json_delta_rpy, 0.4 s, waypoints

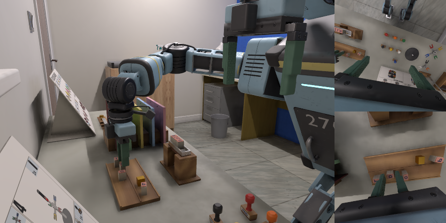R 560 -352 50, 0 -1 -100, 1 100 -1, 27. L 432 -6 312, 0 0 -100, 0 100 0, 110. Base. Camera 735 265 365, -45 -86 -26, -89 46 -1

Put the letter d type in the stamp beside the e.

{"right": {"position": {"x": 1.5, "y": -1.2, "z": -6.7}, "rotation": {"roll": 0.0, "pitch": 0.0, "yaw": -0.5}}, "base": {"forward": 0.0, "left": -0.3, "turn_left": 0.0}}
